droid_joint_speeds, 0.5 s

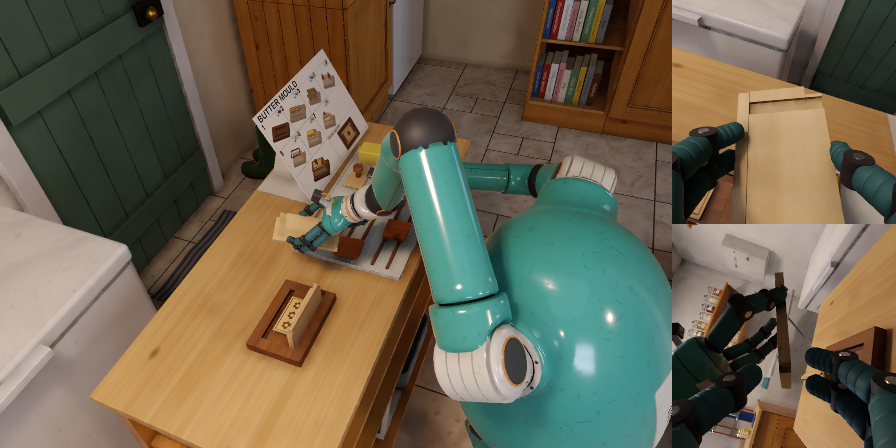R joints 28 51 -19 111 -54 33 -90, 480 -102 997, 37 93 -1, 33 -15 -93, 32, tips 0 -25 145, 12 24 147, -12 24 147. L joints 158 3 -143 105 80 -44 -113, 543 6 1015, 80 23 -56, 37 -92 15, 63, tips 0 41 145, 12 -38 147, -12 -41 147. Torso joints 464. Base. Camera -61 648 1855, 44 -57 -69, -83 -56 -7

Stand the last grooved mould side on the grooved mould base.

[0.05, -0.05, -0.05, -0.02, -0.03, -0.04, 0.02, 0.75, 0.000, 0.000, 0.000, 0.000, 0.000, 0.000, 0.000, 0.000, 0.000, 0.00, 0.00, 0.00, 0.00, 0.00, 0.00, 0.00, 0.62, 0.000, 0.000, 0.000, 0.000, 0.000, 0.000, 0.000, 0.000, 0.000, 0.000, 0.000, 0.000, 0.000]
